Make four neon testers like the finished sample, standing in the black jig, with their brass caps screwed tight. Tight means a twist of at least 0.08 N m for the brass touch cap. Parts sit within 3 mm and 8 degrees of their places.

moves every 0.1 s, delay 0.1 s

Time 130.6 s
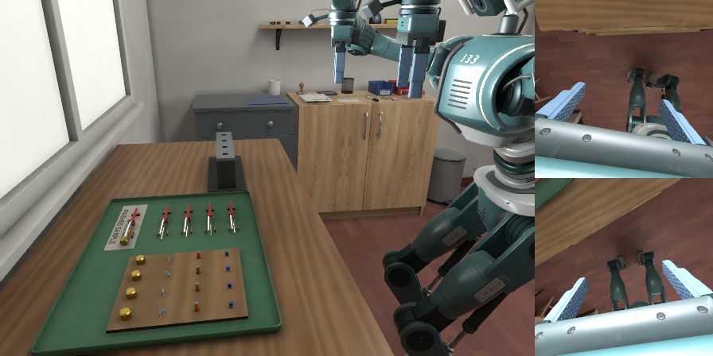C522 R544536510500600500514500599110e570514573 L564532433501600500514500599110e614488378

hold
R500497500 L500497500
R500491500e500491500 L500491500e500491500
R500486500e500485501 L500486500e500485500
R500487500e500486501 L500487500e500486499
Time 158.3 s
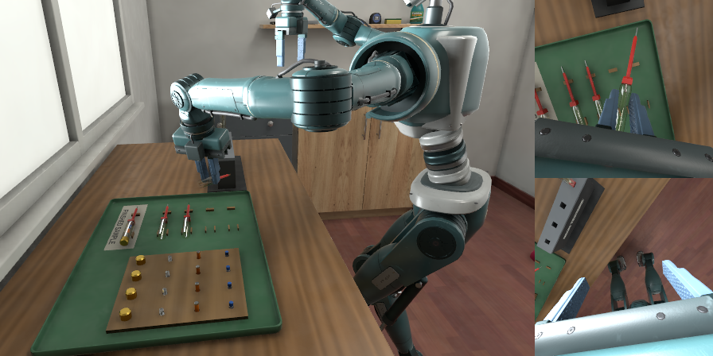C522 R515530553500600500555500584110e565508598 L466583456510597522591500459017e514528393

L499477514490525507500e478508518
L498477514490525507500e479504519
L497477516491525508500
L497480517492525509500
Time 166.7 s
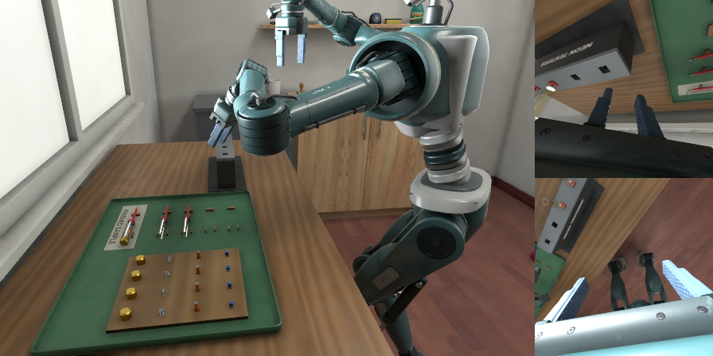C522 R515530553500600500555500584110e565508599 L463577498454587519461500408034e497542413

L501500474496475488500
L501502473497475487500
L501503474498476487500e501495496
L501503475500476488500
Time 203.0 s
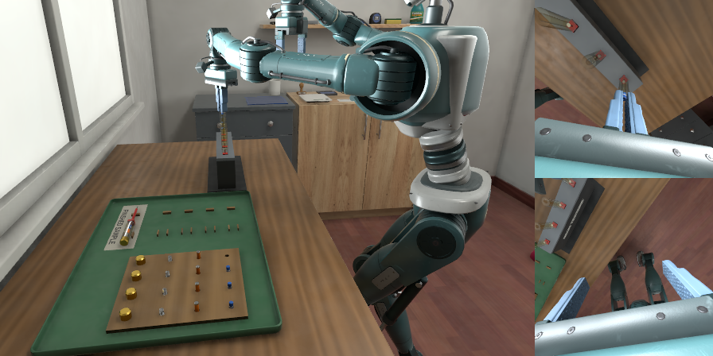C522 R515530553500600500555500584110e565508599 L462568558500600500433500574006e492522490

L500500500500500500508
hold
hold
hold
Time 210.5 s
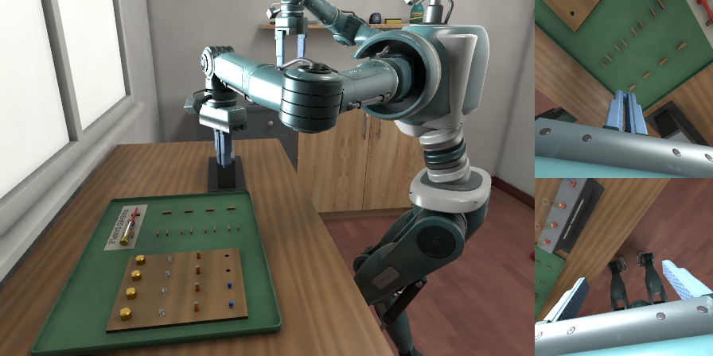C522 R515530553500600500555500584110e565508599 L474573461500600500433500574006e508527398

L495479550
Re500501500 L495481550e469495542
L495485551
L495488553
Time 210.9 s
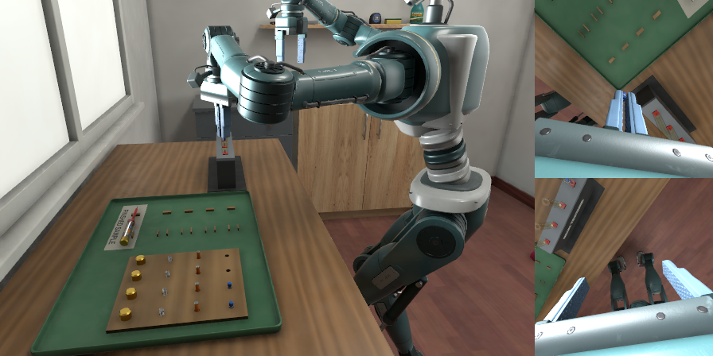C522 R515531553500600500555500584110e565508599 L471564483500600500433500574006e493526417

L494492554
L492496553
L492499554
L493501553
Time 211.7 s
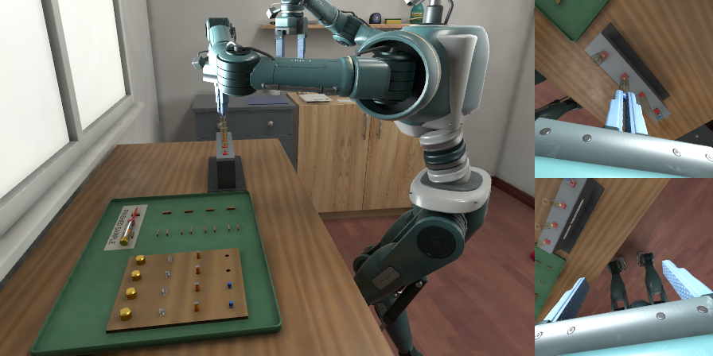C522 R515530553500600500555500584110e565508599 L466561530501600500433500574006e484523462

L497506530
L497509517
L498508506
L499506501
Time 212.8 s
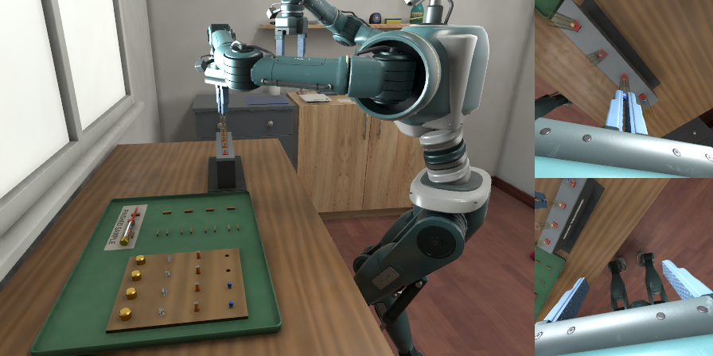C522 R515530553500600500555500584110e565508599 L464565542500600501433500574006e485524471

L499504499
L499504499
L499505499
L500505500
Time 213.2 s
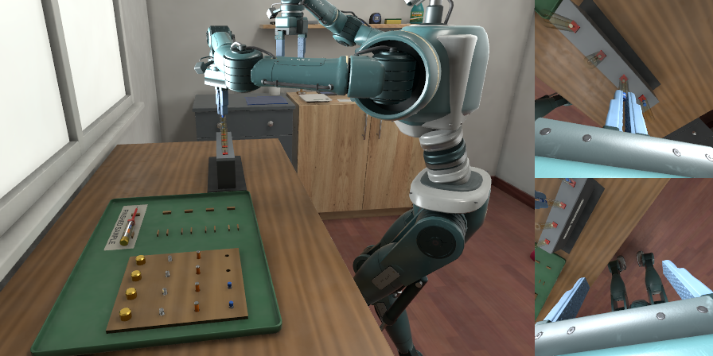C522 R515530553500600500555500584110e565508599 L464567541500600501433499574006e485525470

hold
hold
hold
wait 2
L500500500500500500514
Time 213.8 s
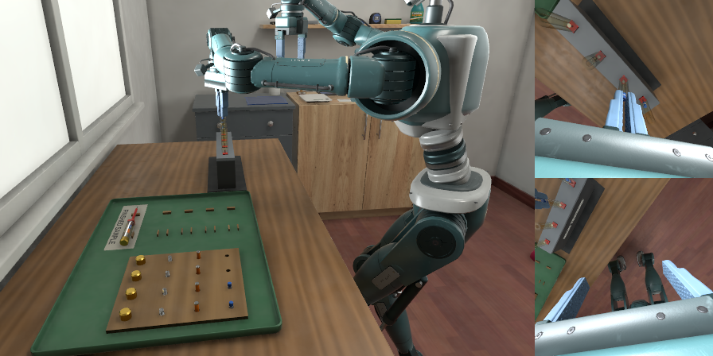C522 R515530553500600500555500584110e565508599 L464568541500600501433499574006e485525470

L500500500500500500508
hold
hold
L500496499
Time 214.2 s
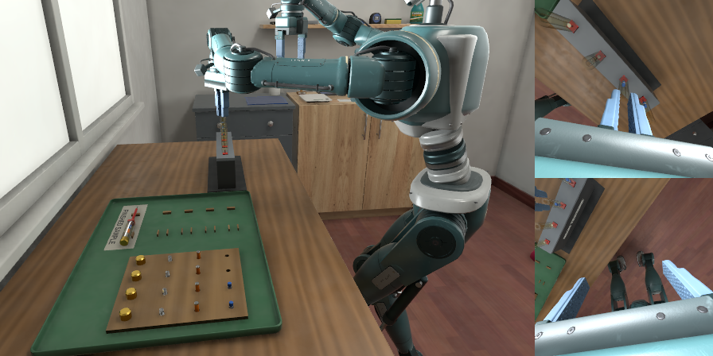C522 R515530553500600500555500584110e565508599 L464568541500600501433499574014e485525470

L500490498
L501487491500500500506
L502488479
L504492466
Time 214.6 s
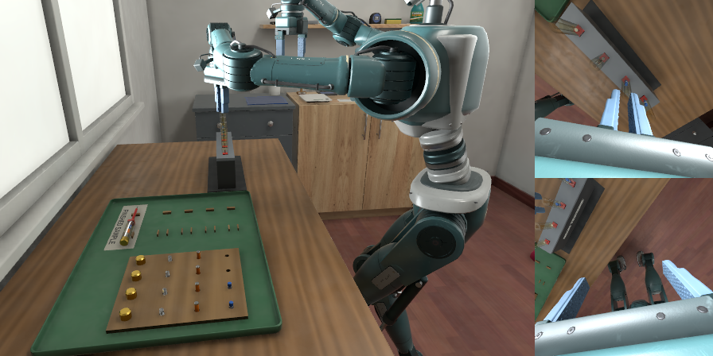C522 R515531553500600500555500584110e565508599 L464563537500600501433499574020e484523466

L506497456
L507499449
L506499446
L506499446
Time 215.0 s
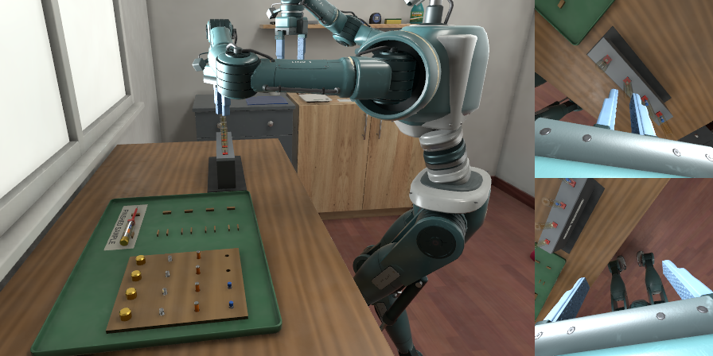C522 R515531553500600500555500584110e565508599 L467562516499600501433499574020e484525444

L506499446
L505501445e515501448
L505504446e519500449
L505509447
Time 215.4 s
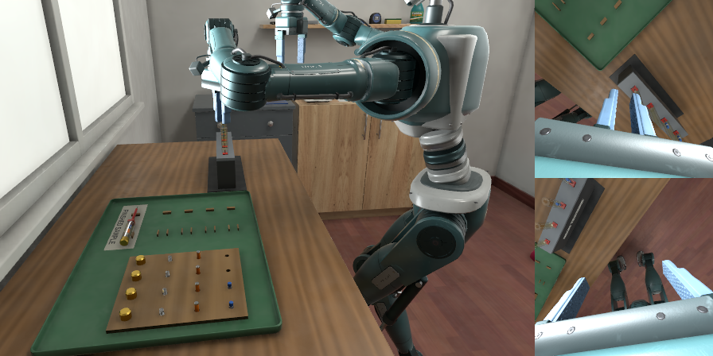C522 R515531553500600500555500584110e565508599 L470562492499600501433499574020e491526422

L505513448
L505516447
L506517449
L507517450
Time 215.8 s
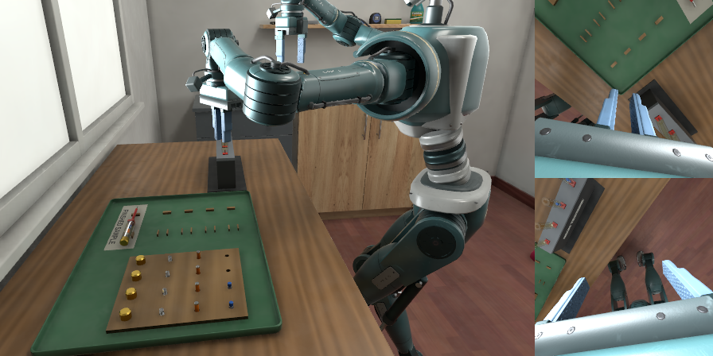C522 R515530553500600500555500584110e565508599 L472569469500600501433499574020e504527402

L506517450
L505518450
L506519451
L506520449
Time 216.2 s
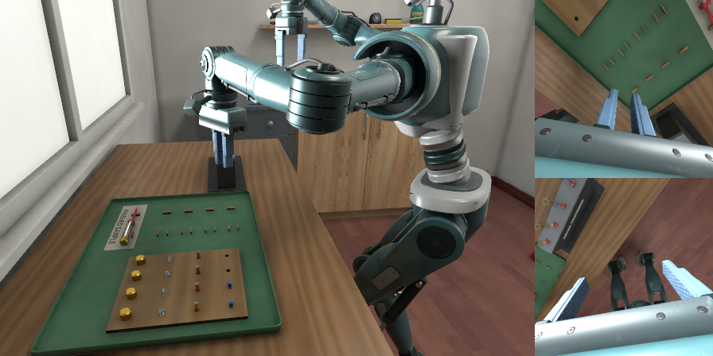C522 R515531553500600500555500584110e565508599 L475577447500600501433499574020e522525387

L506518449e539496480
L505517449
L504517448
L505518447
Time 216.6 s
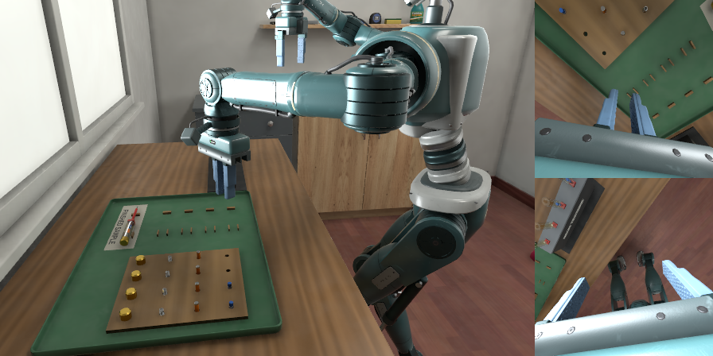C522 R515530553500600500555500584110e565508599 L478585424500600501433499574020e539523380

L505518448
L505519449
L504518451e520501496
L504516455
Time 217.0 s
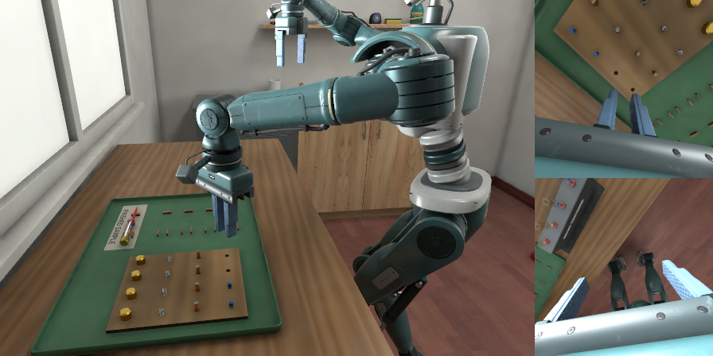C522 R515530553500600500555500584110e565508599 L480593401500600501433499574020e549521378

L504514464
L504514474
L503515484
L501513493
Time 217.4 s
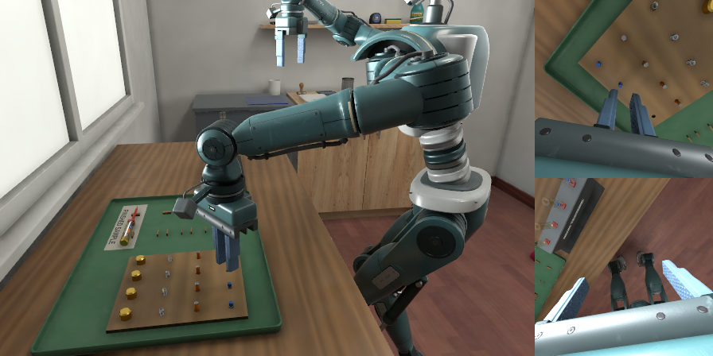C522 R515531553500600500555500584110e565508599 L482600389500600501433499574020e552521377

L500509499
L500505500
hold
hold
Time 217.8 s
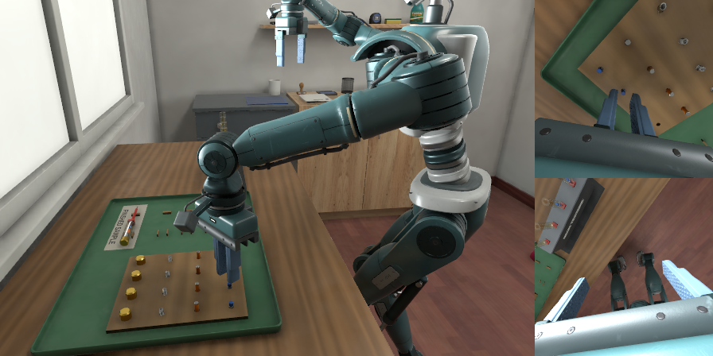C522 R515530553500600500555500584110e565508599 L482602389500600501433500574020e552521377

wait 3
L501504501
L501508501
L501510500
L501510500
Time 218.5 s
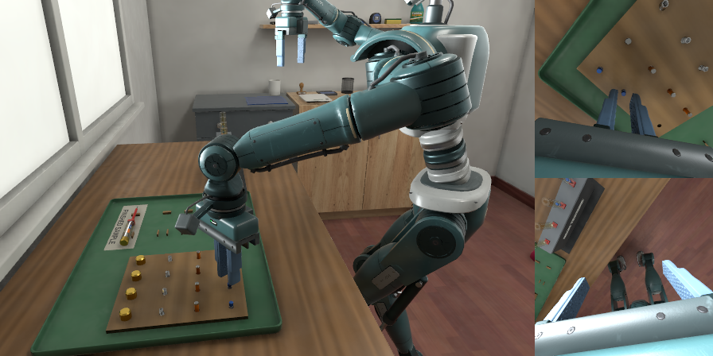C522 R515530553500600500555500584110e565508599 L482605389500600501433500574020e551522378

L500507500
L500504500
hold
hold
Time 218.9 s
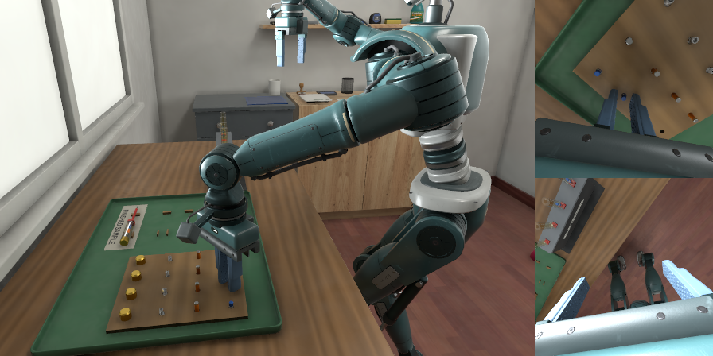C522 R515530553500600500555500584110e565508599 L482607389500600501433500574020e550522378

L499500500500500500480
hold
L500500500
hold
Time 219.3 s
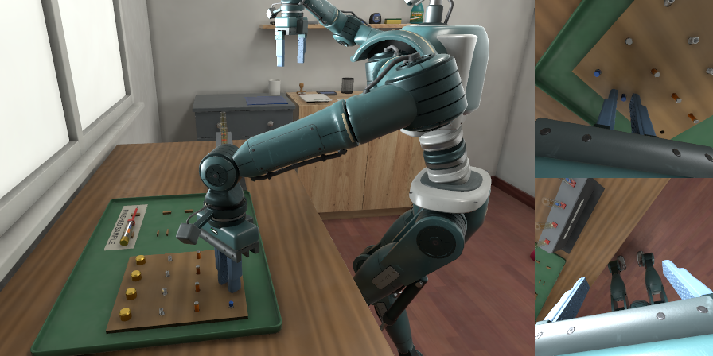C522 R515531553500600500555500584110e565508599 L482607389500600501433500574020e550522378

hold
hold
hold
hold
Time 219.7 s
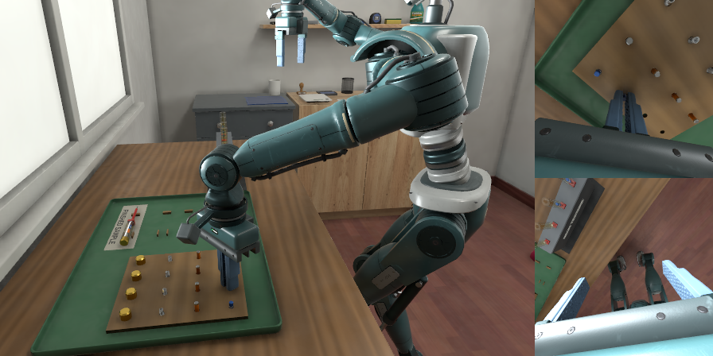C522 R515530553500600500555500584110e565508599 L482607389500600501433500574006e550522378

L500499500
L500493500
L500486501e506502499
L499479507
L497474516
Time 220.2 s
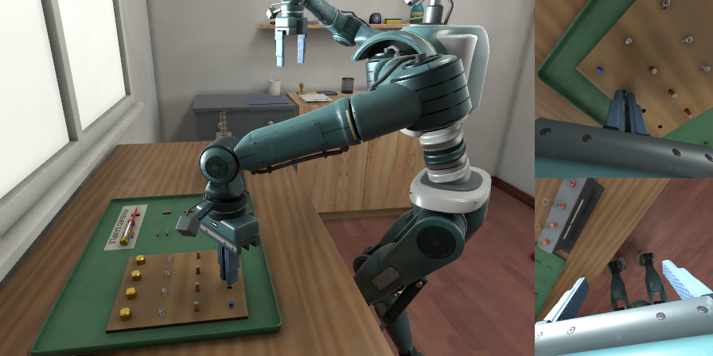C522 R515531553500600500555500584110e565508599 L482602390500600501433499574006e552522377

L497476529
L497480542
L496482548
L495482551e478506504
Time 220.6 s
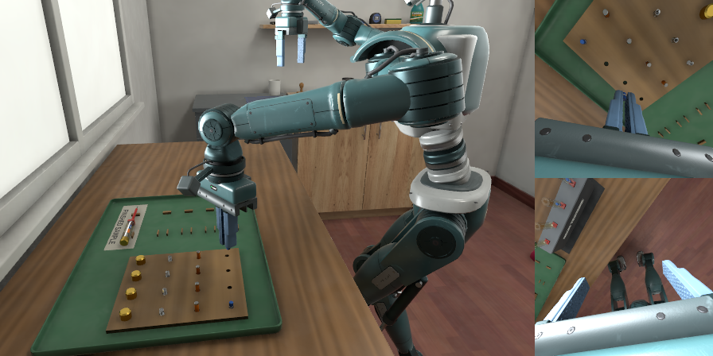C522 R515530553500600500555500584110e565508599 L480592407500600500433500574006e548521378

L495482549
L494481548
L494482548
L493481549
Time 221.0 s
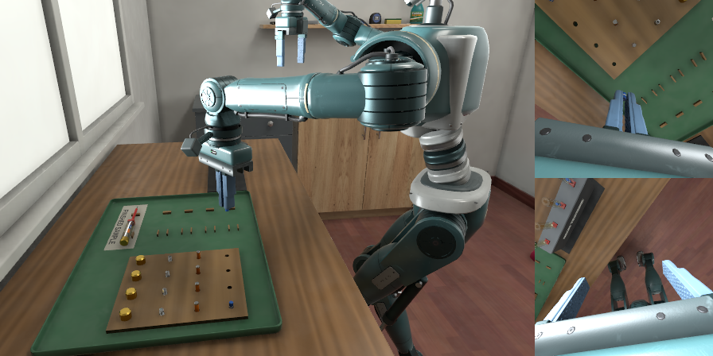C522 R515530553500600500555500584110e565508599 L478584428500600500433500574006e536523381

L494481549
L495482549
L496482550
L495482550
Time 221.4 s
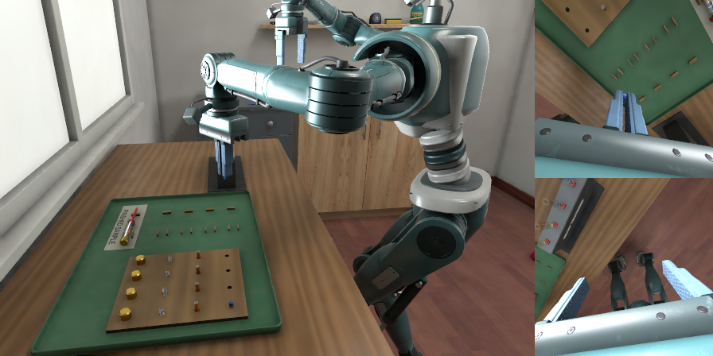C522 R515530553500600500555500584110e565508599 L475575450500600500433500574006e519526389

L494483550
L493484549
L493483549e464500537
L494484548e468497539
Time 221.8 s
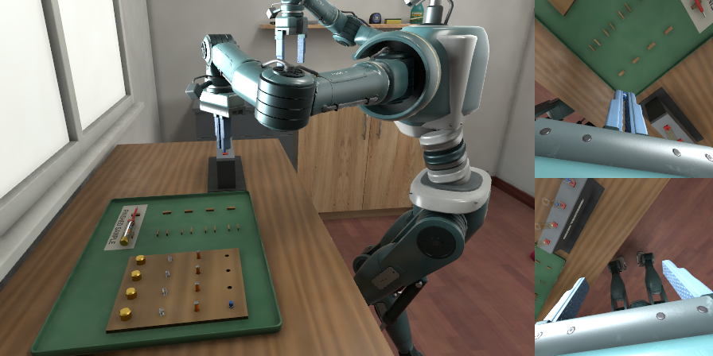C522 R515530553500600500555500584110e565508599 L472568472500600500433500574006e501527405

Re500500500 L494486549e471496542
L494488550e475496543
L494491551
L495495552
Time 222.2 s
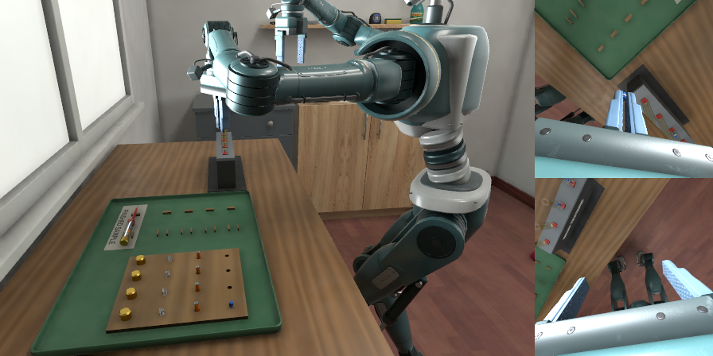C522 R515531553500600500555500584110e565508599 L469562494500600500433500574006e489526424

L495498553
L494501551
L495502548
L497502540
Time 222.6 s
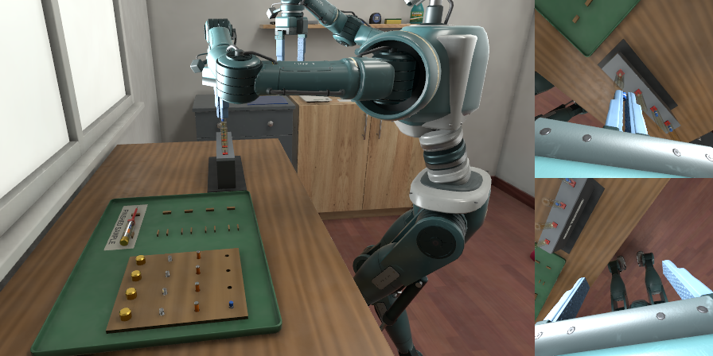C522 R515530553500600500555500584110e565508599 L467562516501600500433500574006e484525446

L498505528
L498508516
L499507507
L500505502
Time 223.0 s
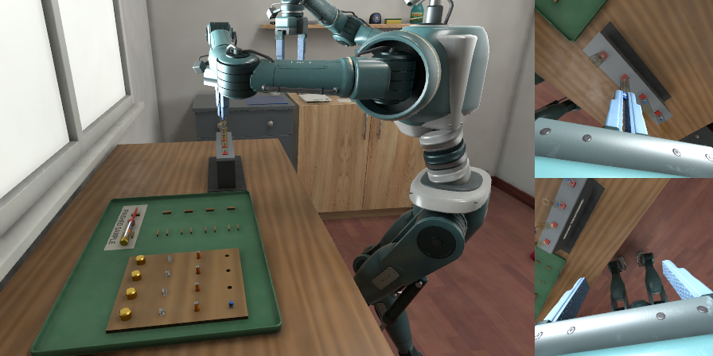C522 R515530553500600500555500584110e565508599 L466565525500600500433500574006e483525454

hold
hold
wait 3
L500501500
L499502500
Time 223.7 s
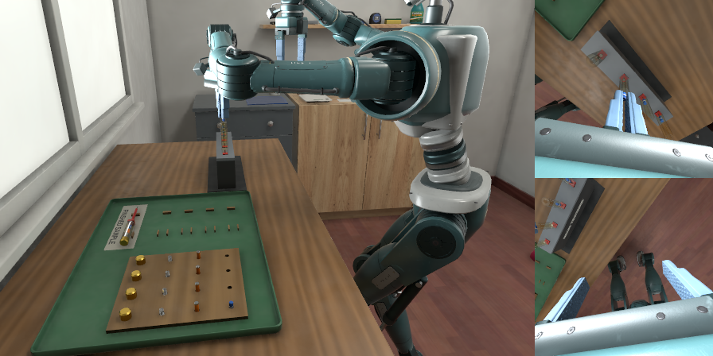C522 R515530553500600500555500584110e565508599 L466565525500600501433500574006e483526454

L499503499
L499504499
L500504500
L500504500
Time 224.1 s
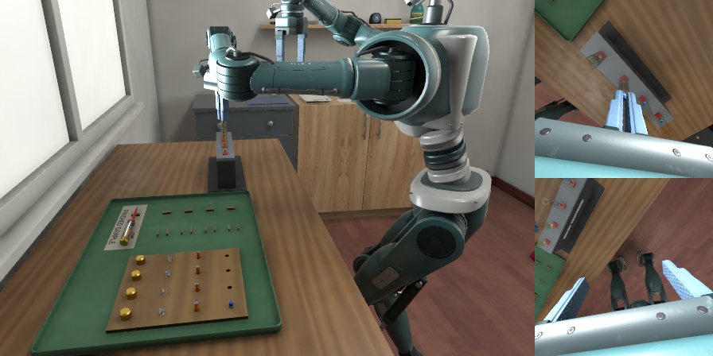C522 R515530553500600500555500584110e565508599 L466567525500600501433500574006e483527453

L501503500
hold
L500500501
hold
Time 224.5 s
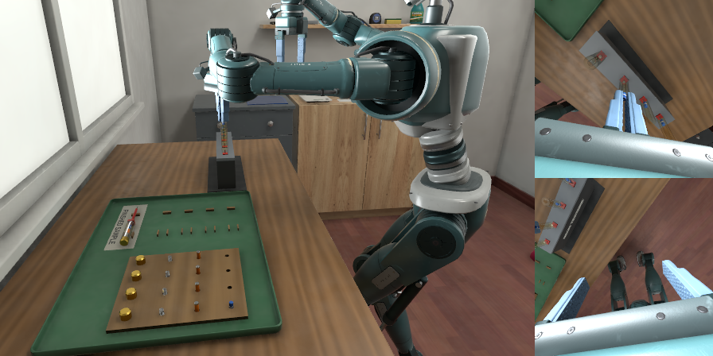C522 R515530553500600500555500584110e565508599 L466568525500600501433500574006e483527453

hold
hold
L500500500500500500515
L500500500500500500508
hold
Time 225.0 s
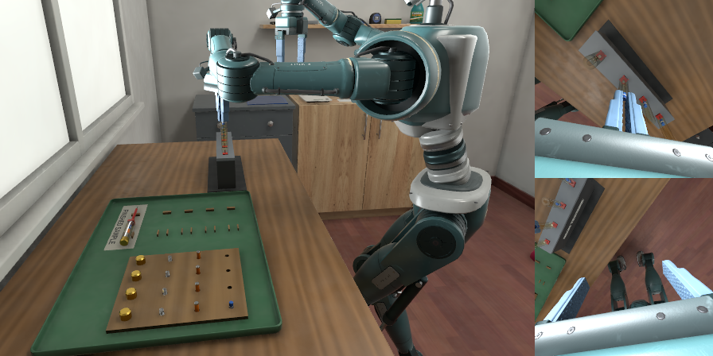C522 R515530553500600500555500584110e565508599 L466568525500600501433500574014e483527453

hold
L500496499
L500490498
L501486491500500500506
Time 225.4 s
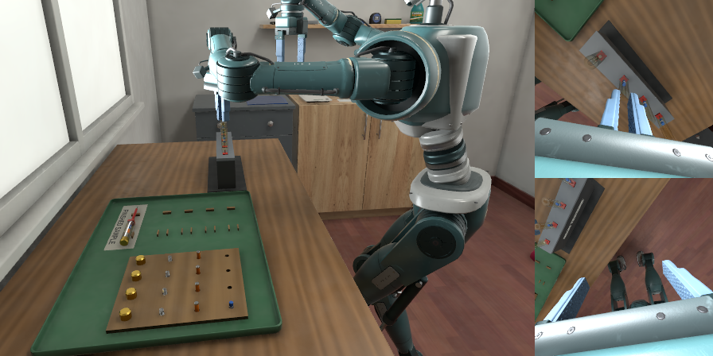C522 R515531553500600500555500584110e565508599 L466566525500600501433500574014e483526453

L503487481
L504492469
L504496457
L505500450
